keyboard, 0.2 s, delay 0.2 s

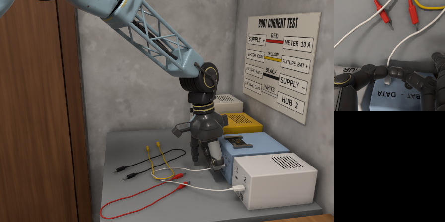R 139 411 796, 18 98 0, -18 3 98, 0, tips 0 -14 159, 30 95 177, 0 8 160, -30 95 176. Camera 1261, 0 28 96, 100 0 0

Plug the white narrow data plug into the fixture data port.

> a11 r22 s2 z5 thumb 0 -3 0 middle 0 3 0
